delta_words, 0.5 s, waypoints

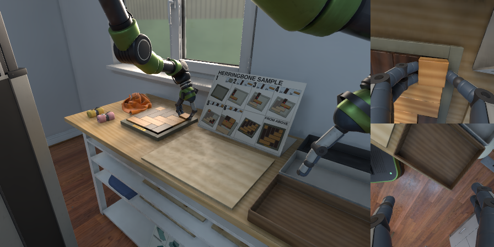R 296 257 344, 0 100 0, 100 0 -6, 126, tips 0 -75 146, 12 74 147, -12 74 147. L -2 445 1075, -9 99 8, 75 13 -65, 43, tips 0 30 145, 12 -29 146, -12 -29 146. Base. Camera 1269, 0 42 91, 100 1 0

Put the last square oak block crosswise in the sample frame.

R right 0 L right 0 tipaway 0 open 4t500503500i500498500m500498500 B500500500
